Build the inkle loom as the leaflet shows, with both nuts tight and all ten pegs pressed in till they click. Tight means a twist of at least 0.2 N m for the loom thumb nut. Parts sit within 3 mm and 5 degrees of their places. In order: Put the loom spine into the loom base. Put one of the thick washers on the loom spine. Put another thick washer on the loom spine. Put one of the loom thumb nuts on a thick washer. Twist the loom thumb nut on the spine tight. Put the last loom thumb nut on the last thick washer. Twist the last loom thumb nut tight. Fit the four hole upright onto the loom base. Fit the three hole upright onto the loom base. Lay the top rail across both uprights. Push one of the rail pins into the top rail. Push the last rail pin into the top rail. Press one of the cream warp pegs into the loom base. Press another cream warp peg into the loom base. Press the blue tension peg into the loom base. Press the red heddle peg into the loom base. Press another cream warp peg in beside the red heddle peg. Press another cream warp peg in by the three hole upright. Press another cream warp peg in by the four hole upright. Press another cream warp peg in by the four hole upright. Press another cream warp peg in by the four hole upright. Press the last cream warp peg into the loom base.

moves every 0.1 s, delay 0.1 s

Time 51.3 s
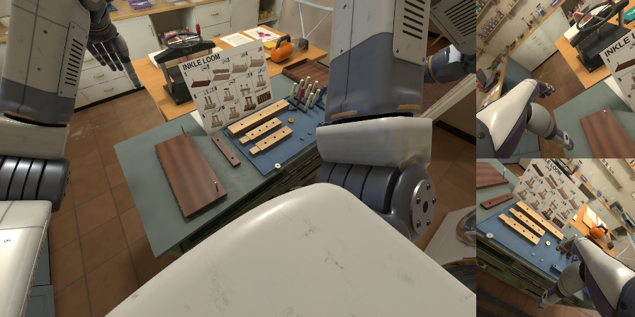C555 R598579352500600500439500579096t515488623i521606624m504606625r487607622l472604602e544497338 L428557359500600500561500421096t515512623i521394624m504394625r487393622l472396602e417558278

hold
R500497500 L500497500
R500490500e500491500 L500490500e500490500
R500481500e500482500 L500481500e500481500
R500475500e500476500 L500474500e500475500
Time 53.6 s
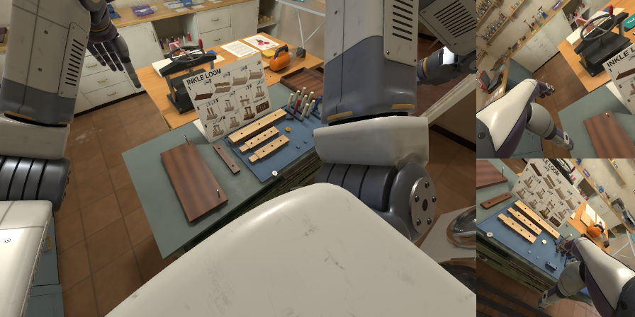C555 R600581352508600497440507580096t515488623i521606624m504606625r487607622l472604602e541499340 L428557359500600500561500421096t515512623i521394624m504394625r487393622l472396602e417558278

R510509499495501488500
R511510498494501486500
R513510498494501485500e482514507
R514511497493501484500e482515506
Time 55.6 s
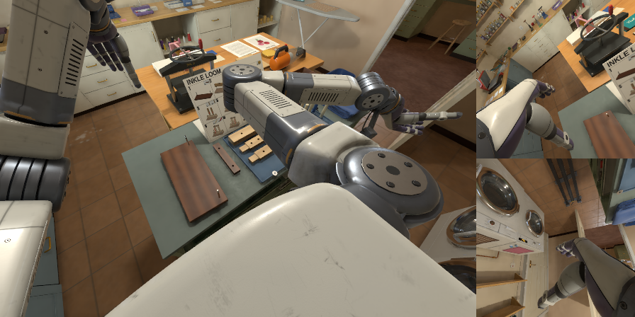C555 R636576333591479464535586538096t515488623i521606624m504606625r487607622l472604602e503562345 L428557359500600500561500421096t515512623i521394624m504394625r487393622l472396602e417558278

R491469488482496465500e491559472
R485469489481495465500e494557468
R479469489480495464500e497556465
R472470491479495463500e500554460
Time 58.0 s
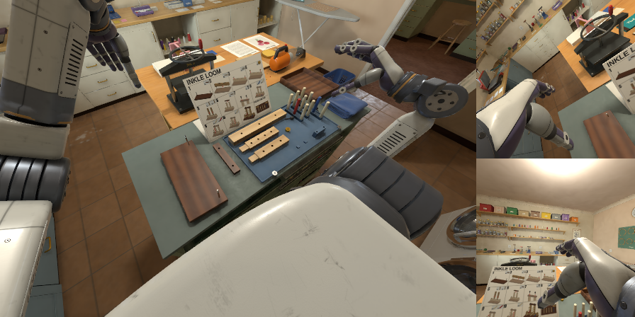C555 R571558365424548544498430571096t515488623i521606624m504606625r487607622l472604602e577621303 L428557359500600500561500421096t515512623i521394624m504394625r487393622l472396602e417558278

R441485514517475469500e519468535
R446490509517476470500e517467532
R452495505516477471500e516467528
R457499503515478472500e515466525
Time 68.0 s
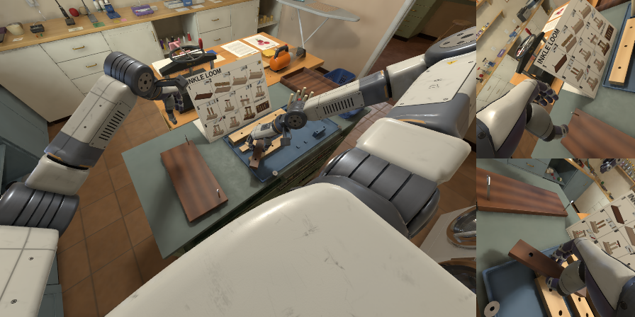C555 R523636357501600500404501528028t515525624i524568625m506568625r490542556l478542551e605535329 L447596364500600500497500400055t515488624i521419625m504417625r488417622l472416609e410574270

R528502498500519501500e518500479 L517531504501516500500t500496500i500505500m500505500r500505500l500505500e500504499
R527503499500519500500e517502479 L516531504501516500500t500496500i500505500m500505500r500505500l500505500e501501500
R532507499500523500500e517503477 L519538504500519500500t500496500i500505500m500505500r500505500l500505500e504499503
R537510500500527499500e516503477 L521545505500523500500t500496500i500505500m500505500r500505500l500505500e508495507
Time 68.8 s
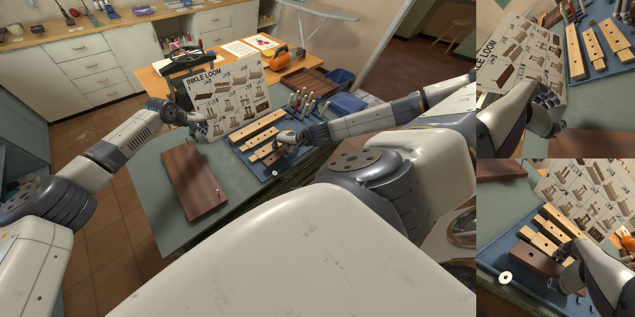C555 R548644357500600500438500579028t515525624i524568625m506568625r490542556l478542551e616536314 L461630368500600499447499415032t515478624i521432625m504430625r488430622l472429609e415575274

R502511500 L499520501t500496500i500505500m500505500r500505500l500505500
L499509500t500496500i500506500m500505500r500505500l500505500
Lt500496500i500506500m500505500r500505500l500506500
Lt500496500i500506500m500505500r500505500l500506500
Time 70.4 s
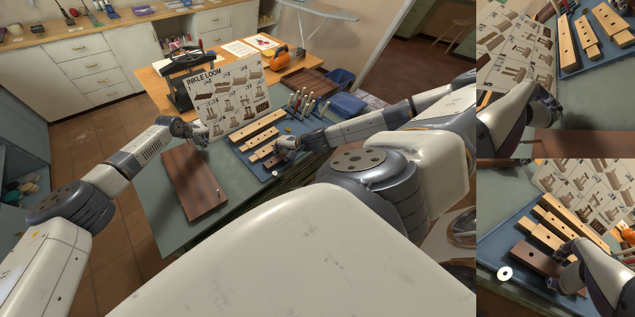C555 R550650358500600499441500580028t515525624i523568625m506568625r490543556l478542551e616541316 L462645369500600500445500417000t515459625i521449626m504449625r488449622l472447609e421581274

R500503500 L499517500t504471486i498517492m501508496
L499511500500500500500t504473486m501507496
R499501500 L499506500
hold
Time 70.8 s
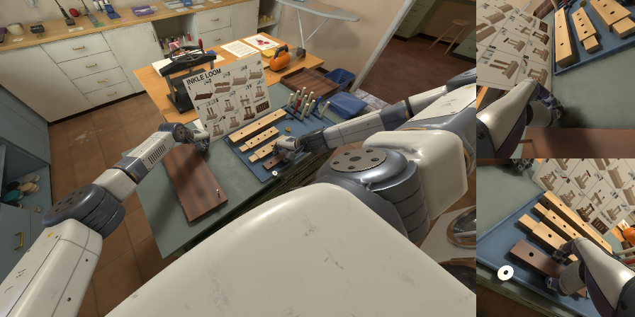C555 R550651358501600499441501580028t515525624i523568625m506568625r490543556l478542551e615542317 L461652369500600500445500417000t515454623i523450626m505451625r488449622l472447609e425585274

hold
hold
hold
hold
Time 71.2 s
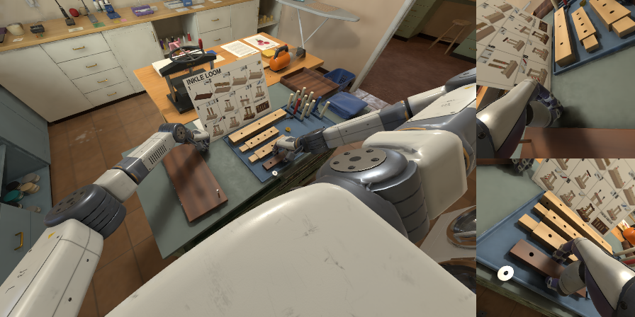C555 R550652358501600499441501580028t515525624i523568625m506568625r490543556l478542551e615542317 L461653369500600500445500417000t515454622i523450626m505451625r488449622l472447609e425585274

hold
hold
hold
hold
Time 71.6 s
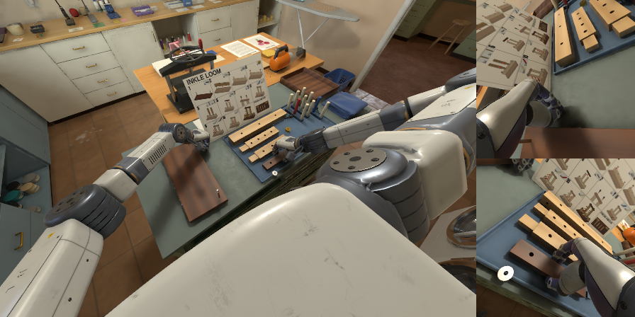C555 R550652358501600499441501580028t515525624i523568625m506568625r490543556l478542551e615542317 L461653369500600500445500417000t515454622i523450626m505451625r488449622l472447609e425585274

hold
hold
hold
hold
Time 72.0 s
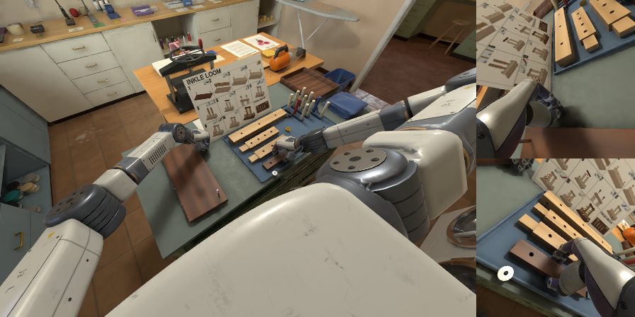C555 R550652358501600499441501580028t515525624i523568625m506568625r490543556l478542551e615542317 L461653369500600500445500417000t515454622i523450626m505451625r488449622l472447609e425585274

hold
hold
hold
hold
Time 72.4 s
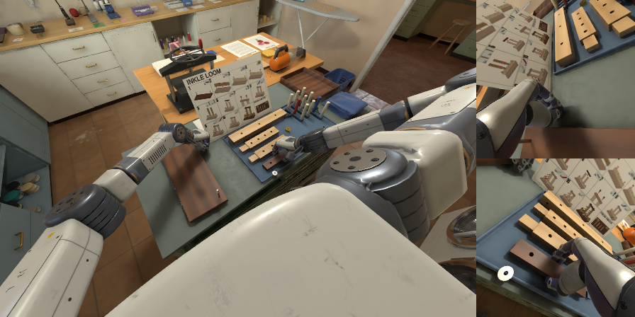C555 R550652358501600499441501580028t515525624i523568625m506568625r490543556l478542551e615542317 L461653369500600500445500417000t515454622i523450626m505451625r488449622l472447609e425585274

hold
hold
Rt502529490
hold
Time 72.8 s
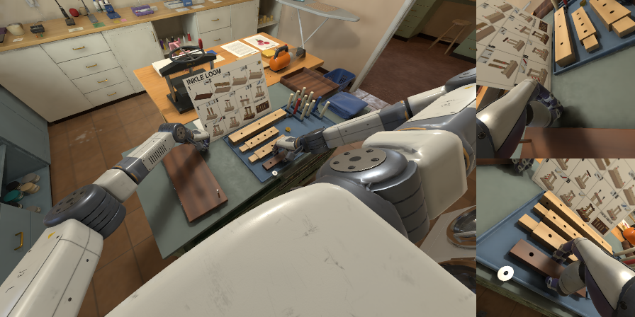C555 R550652358501600499441501580028t515525624i523568625m506568625r490543556l478542551e615542317 L461653369500600500445500417000t515454622i523450626m505451625r488449622l472447609e425585274

hold
hold
hold
hold
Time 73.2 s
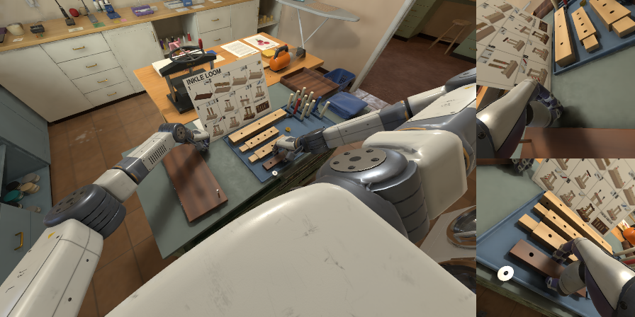C555 R550652358501600499441501580028t515525624i523568625m506568625r490543556l478542551e615542317 L461653369500600500445500417000t515454622i523450626m505451625r488449622l472447609e425585274

hold
hold
hold
hold
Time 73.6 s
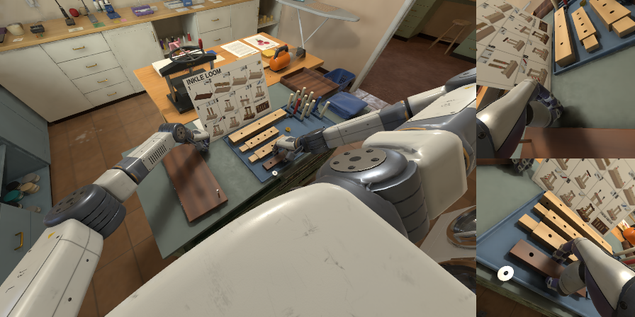C555 R550652358501600499441501580028t515525624i523568625m506568625r490543556l478542551e615542317 L461653369500600500445500417000t515454622i523450626m505451625r488449622l472447609e425585274

hold
hold
Rt501524492i499487496m500488496 L496500497
Rt500509498i500495499m500495499 L492499495
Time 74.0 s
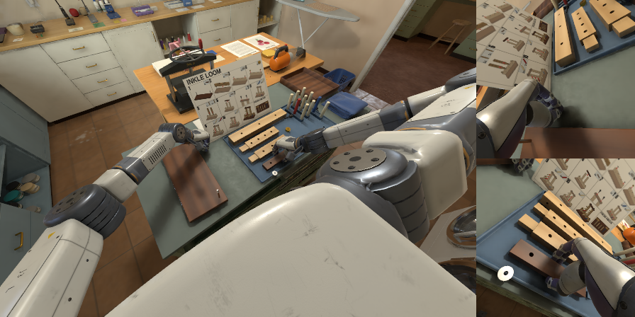C555 R550652358501600499441501580028t515525624i523568625m506568625r490543556l478542551e615542317 L461653369500600500445500417000t515454622i523450626m505451625r488449622l472447609e425585274

Rt500499500i500501500m500501500 L488500494500498500500
R500499500t500497500i499503500m500503500 L487500496500497500500
R500497500t500496500i499505500m500505500 L484500496500495500500e485497494
R500494500t501493500i500509500m500509500r500500503l500499501 L479500494500493500500t504478489i497515493r500504498l500502499e481496492
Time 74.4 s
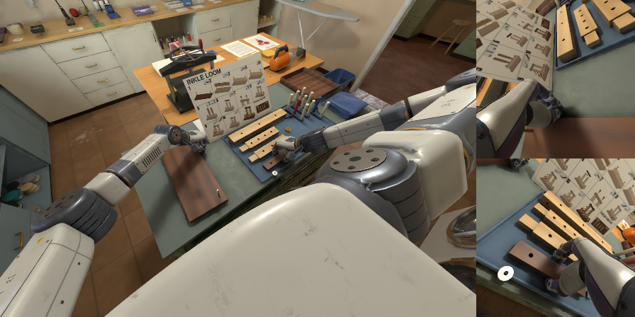C555 R550651358501600499441501580033t514522624i523570625m506570625r490543556l478542551e615542317 L457652367500600500447500415000t515454622i523450626m505451625r488449622l474446610e421586272

R500488500i501506500m500509500r500499504l501498505 L470501490499491500500t504477488i497516492
R500482499t501497500i501503500m500508500r500498507l500498504 L464502487499489500500t504476487i498517492
R500474499m500502500l501498506 L461502483500488500500i501519491r501504498
R500469499t500501500m500498500r500500503 L463502481500488500500
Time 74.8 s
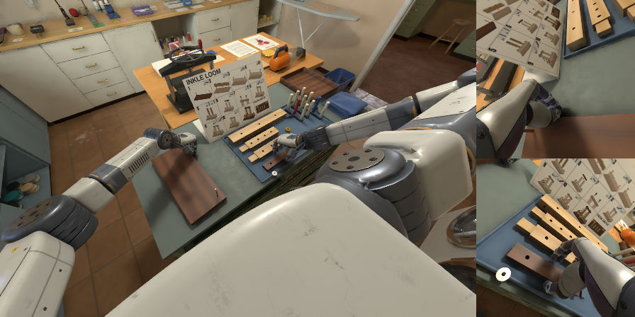C555 R550646357500600499441501580047t515516624i524577625m506580625r490541562l478540555e616539315 L447653363500600500458500409000t514453622i519447626m505451625r487449621l474446609e412585267

R500471500m500496500r500500502l501499504 L468502481500489500500
R500479500r500500502 L474502484499491500500
R499489500 L481502488499493500500i497517492
Rr500499501 L486502491499495500500e488496490
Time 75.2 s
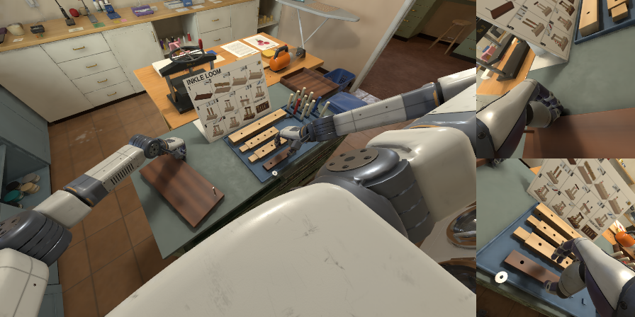C555 R550636358501600499441501580044t515517624i524577625m506576625r490541565l479539559e616530311 L436653357500600500470500405000t514452622i522449625m505450625r487450621l474447609e402585259

R499499500r500499501 L492502494e493498495
L495502496e496499497
L497502497500499500500
hold
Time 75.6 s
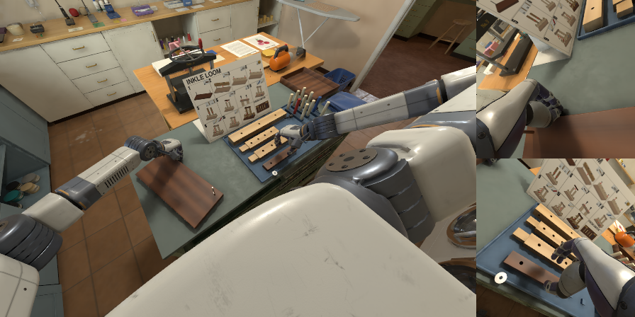C555 R550635358501600499441501580044t515517624i524577625m506576625r490540566l479539559e616529310 L433652355500600500473500404000t514452622i522448626m505450625r487450621l473447609e399584257

hold
hold
R489499495500494500500t500505500i500495500m500495500
R477499490500486500500
R460498483500477500500i500495500m500495500
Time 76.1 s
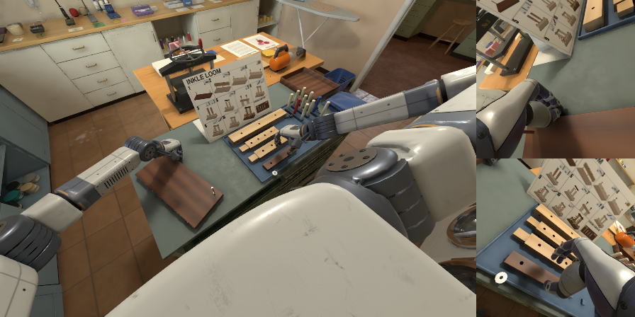C555 R549635357501600499439501579042t515518624i524576625m506575625r490540566l479539559e616529311 L433652355500600500473501404000t514452622i522448626m505450625r487450621l473447609e399584257

R451497479500470501500t500504500i500495500m500495500
R447496477500468501500t500504500i500495500m500495500e485509527
R449495478501469501500t500504500i500495500m500495500e485512526
R450493476501470500500t500504500i500495500m500495500e486519524
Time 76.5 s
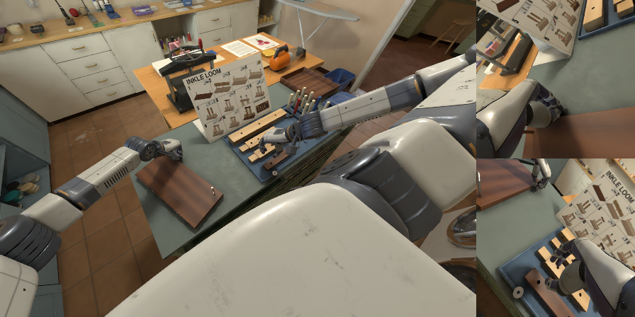C555 R531634349500600499414501551030t515523624i524569625m506568625r490540566l479539559e611531320 L433652355500600500473500404000t514452622i522448626m505450625r487450621l473447609e399584257

R449493471500469500500t500504500i500495500m500495500e491538519
R451491466500468501500t499505500i500495500m500495500
R456488461500469501500t499505500i500494500m500495500
R460486459500470501500t500505500i500494500m500495500e491595495
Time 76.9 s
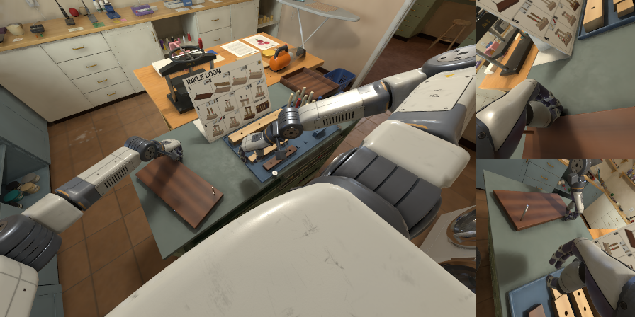C555 R511632338501600500401501511019t515528625i524563626m506562625r490540566l479539559e608546327 L433652355500600500473501404000t514452622i522448626m505450625r488450621l473447609e399584257

R460485459500470501500t500505500i500494500m500495500
R459485461500470500500t500505500i500494500m500494500
R458485460500470500500t500505500i500494500m500494500 L498502499
R459490461500477500500t500505500i500494500m500494500
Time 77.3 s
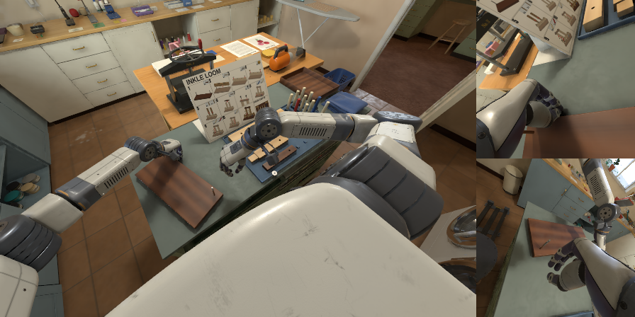C555 R497627323500600500403500475008t515533625i524557626m506557626r490540566l479539559e598582327 L433652355500600500473500404000t514452622i522448626m505450625r488450621l473447609e399584257

R460496461500486500500t500505500
R460503462500498499500t500505500
R460509461500507500500t500502499i499498499m500499499
R461515461500514500500t501508497i499496498m500496498r500500499l500501499
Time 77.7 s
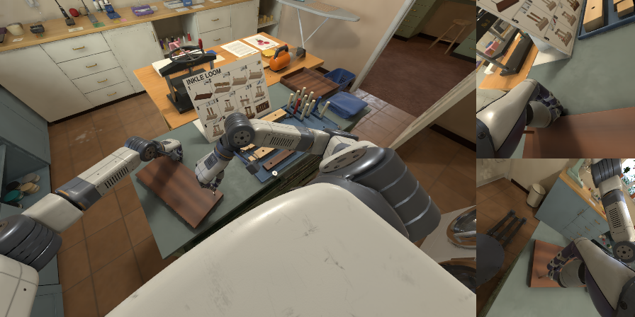C555 R479624306500600500414500450000t515540625i524551626m506551626r490540566l479539559e575601331 L433653355500600500473500404000t514452622i522448626m505450625r488450621l473448609e399584257

R463520461500516500500t501515494i498493497m499493496r500500497l500501498
R466523464500516500500t504530485i496486493m498486491l501500497e464537469
R469525468500514501500r500500497l501500497
R472526472500512501500r500500497
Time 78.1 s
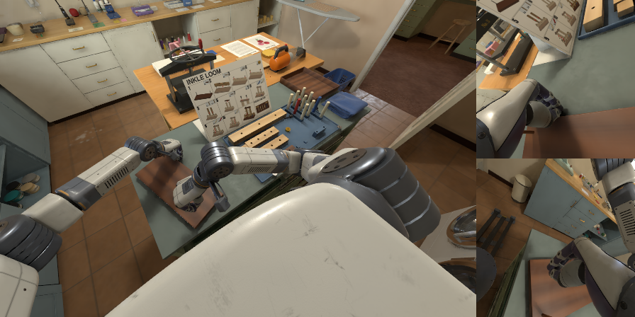C555 R464631291501600500405501468000t515543623i523549625m506549624r490540564l479539557e558615323 L433653355500600500473500404000t514452622i522448626m505450625r488450621l473448609e399584257

R474527476500510501500i498485493m498488493r500500497l500500498
R480527481500508500500r500500497l500500498
R486526486500506500500m498488493r500500497l500500498
R492524493501504500500l500501498
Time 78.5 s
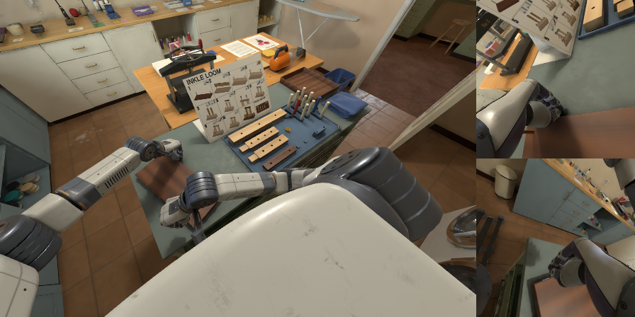C555 R454642281500600500402500482000t515544623i521550625m507548624r491540560l479539555e550624311 L433653355500600500473501404000t514452622i522448626m505450625r488450621l473448609e399584257

R497522498r500501498l500501498
R500518500
R501513501r499501498l500501499
R500508501r499501499l500501499
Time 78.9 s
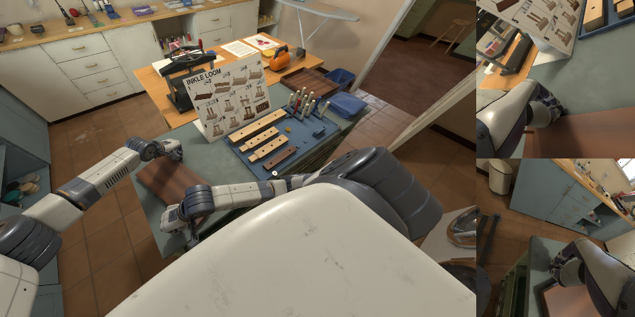C555 R452650279501600500401501485000t515545623i522550625m506548624r491540558l479540552e551626307 L433653355500600500473501404000t514452622i522448626m505450625r488450621l473448609e399584257

hold
Rr500502499l500501499
hold
hold
R503499504
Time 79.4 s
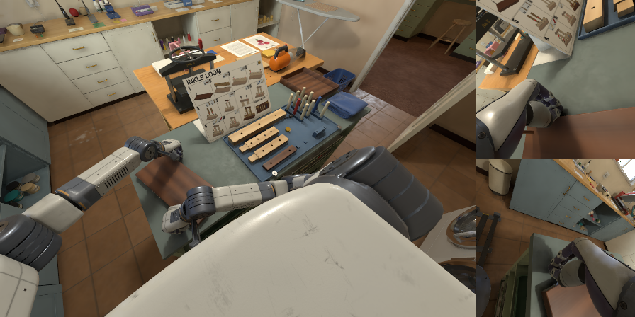C555 R452653279500600500401500485000t515545623i522550625m506548624r490542556l478542551e552626307 L433653355500600500473501404000t514452622i522448626m505450625r488450621l473448609e399584257

R507499508
R512499512500498500500 L497501501499497500500
R516499514499496500500 L495501504499493500500
R523499520500494500500 L492501507500489500500
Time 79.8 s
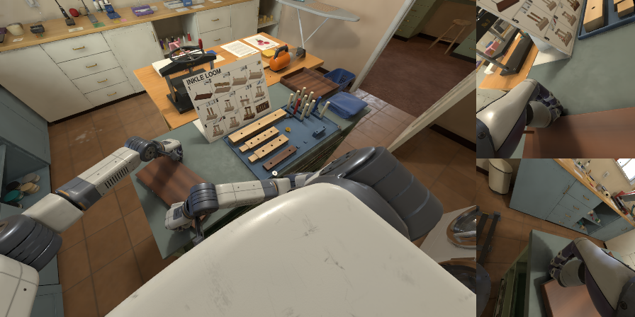C555 R455653282500600500401500484000t515545623i522550625m506548624r490543556l478542551e555625309 L433653356500600500474500403000t514452622i522448626m505450625r488450621l474448609e399584257

R529501528500492500500i496481492m498486492 L490501509500487500500
R532501532500491500500 L489501508500486500500
R530501534500490500500 L489501506500485501500
R527501533500490500500i494485493 L488501503500485501500
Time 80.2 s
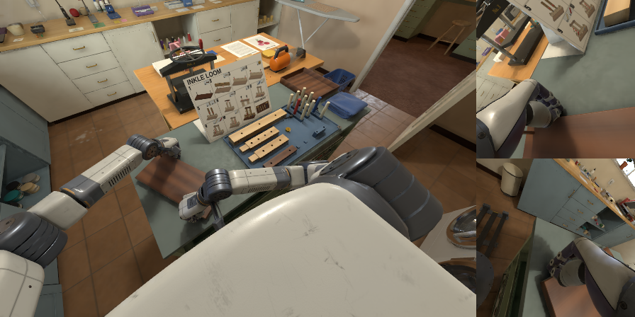C555 R465652291500600500403500474000t516546622i524548625m506549625r490543556l478542551e567617318 L430653359501600500490500401000t514452622i522448626m505450625r488451621l473448609e401584259

R523501531500490500500 L486501499500485500500
R521501531501491500500 L485502495500485500500t504478488
R519501530501491500500 L485503492500485500500
R516501529500491499500 L486503489499485500500
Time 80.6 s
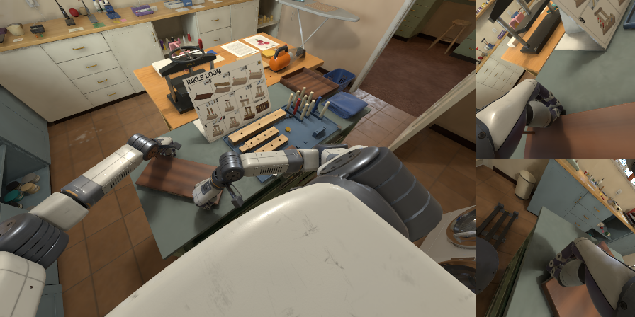C555 R474652302500600500408499461000t515546622i525547625m506549625r490543556l478542551e577606326 L424652359500600501510501401000t514452622i522448626m505450625r488450621l473448609e401585258

R514501528500490499500 L486503486499485500500
R512500527500490500500 L486502484499485500500e491502489
R511500527501491500500 L488503482500485500500e491502489
R510500526501491500500t502519491i495492496m499490494 L490503480500485500500
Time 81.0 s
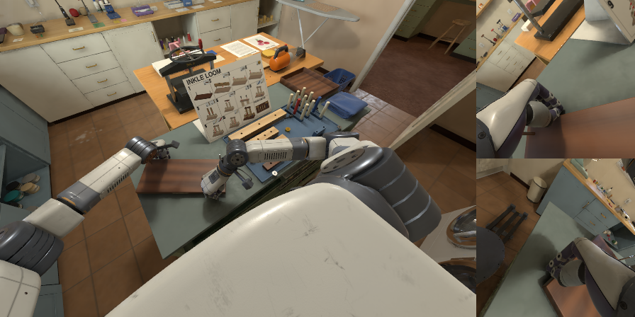C555 R481652312500600499414500449000t515546622i525547625m506549625r490543556l478542551e581598330 L419652355500600500530500405000t514451621i522448626m505450625r488450621l473448609e398586254

R510500525501490500500r500500501l500500501 L492503478499485500500
R508499524500490500500t503521490i495490495m500490494 L493503477499486500500
R506499522500491500500t505524488i497485493m502491494 L495502478499487500500
R503499515t505523488r500500499 L497502485499491500500
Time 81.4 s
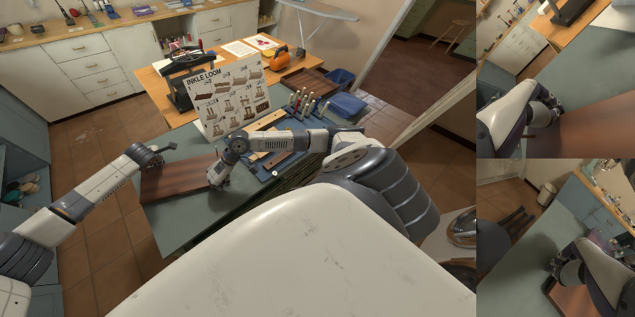C555 R485653321500600500422500438000t514547622i522551626m503546623r490543557l478542551e582594333 L415652347500600501549501413000t514451621i522448626m505450625r488452620l473448609e395588250

Ri499483492m501490494l501500499 L500502493
R500500502500499500500m499489493
Rm499489493 L501502498500500500500
hold
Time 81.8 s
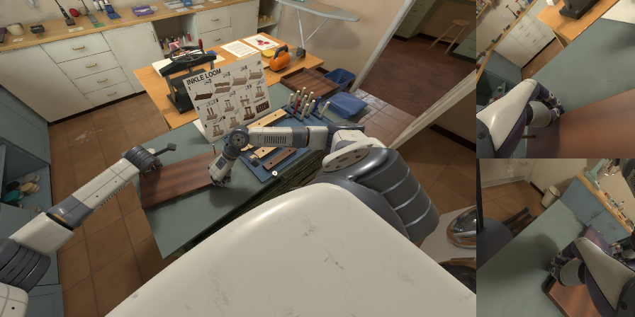C555 R486652325500600500425500434000t515547622i523551626m505547624r490543556l478542551e582593334 L414652344500600500556500417000t514451621i522448626m505450625r488452620l473448609e394589248

hold
R501500509501497500500 L500503490499496500500
R503500516501494500500 L499503481499491500500
R503500520500492500500 L499502476499488500500
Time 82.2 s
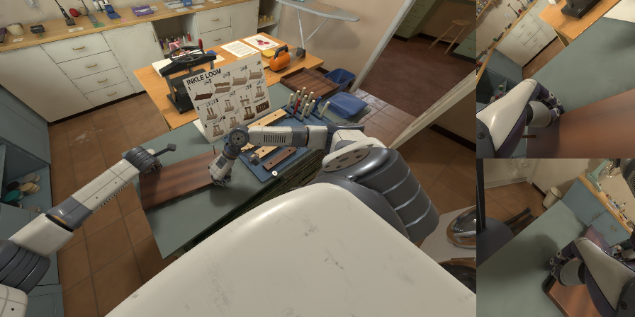C555 R486652326500600500427500432000t516548622i524550625m505547624r490543556l478542551e581593334 L414652342500600500559500419000t514451621i522448626m505450625r488452620l473448609e394589247

R502500520500491500500 L501502476500488500500
R501500520500491501500 L503503475500489500500
R501500520500491500500 L504503475499489500500e496505490
R500500519500491500500 L506503476499489499500e497504492
